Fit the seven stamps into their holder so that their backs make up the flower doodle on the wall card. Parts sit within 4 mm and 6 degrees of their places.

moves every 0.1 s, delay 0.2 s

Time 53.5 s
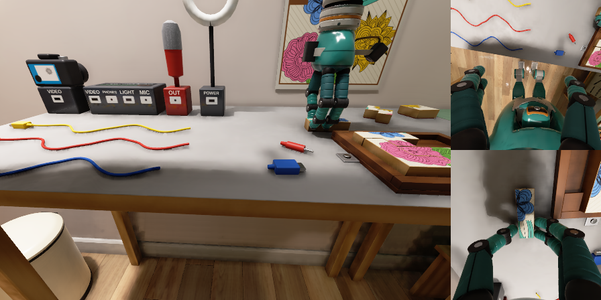C527 R547527336500600500494500400025t500479645i512521646m488520647e608469293 L484473293500600500600500506126t500575645i512426647m488426647e413437293

Rt500505498i500496499m500496499
Rt500511496i500492498m500491497
Rt500516493i500489496m500488495
Rt500515494m500488496
R500498500t500515494i500489496m500488496
R500488499
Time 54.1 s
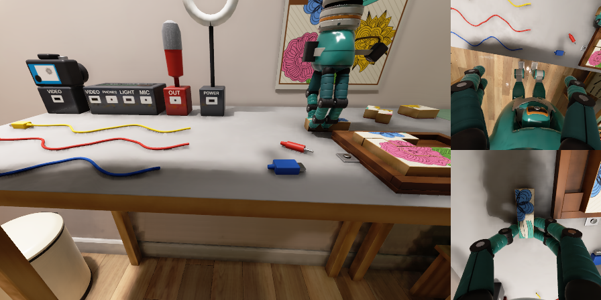C527 R547527336500600500494500400021t500481645i512519646m488518647e608469293 L484473293500600500600500506126t500575645i512426647m488426647e413437293

R500479499500498500500
R500481500500492500500
R500489500500486500500
R500493500500483499500
R501493500500482500500
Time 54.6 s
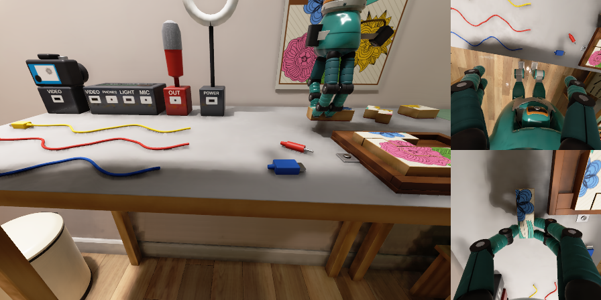C527 R547520336500600500499500400020t500482645i512519646m488518646e608466293 L484473293500600500600500506126t500575645i512426647m488426647e413437293

R501493500499482500500
R502494499499483500500
R501494499500483500500
R502494498500483500500
R504494498500483500500
